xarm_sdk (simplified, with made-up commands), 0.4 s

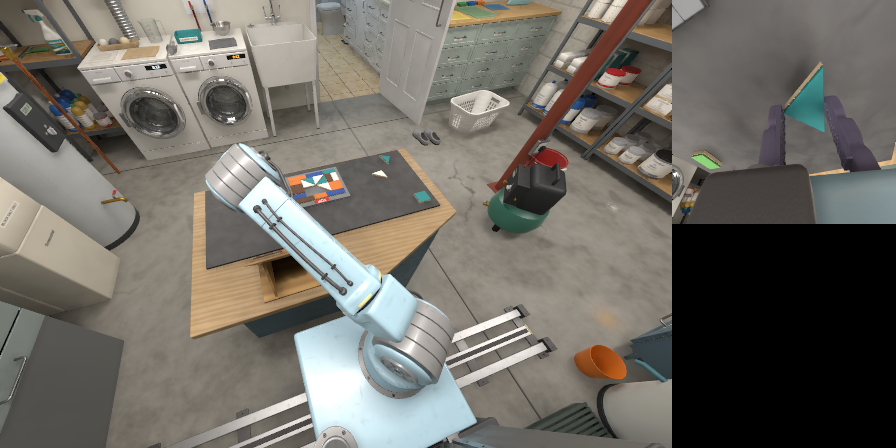R 626 206 62, 0 0 -100, -98 20 0, 34. Base. Camera 10 160 744, 57 -19 -80, -32 -95 0
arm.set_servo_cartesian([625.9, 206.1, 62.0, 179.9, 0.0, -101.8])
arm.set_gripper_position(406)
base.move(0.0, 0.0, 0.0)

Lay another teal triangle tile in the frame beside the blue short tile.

arm.set_servo_cartesian([690.3, 121.7, 63.3, 179.8, 0.0, -71.3])
arm.set_gripper_position(331)
base.move(0.0, 0.2, 0.0)
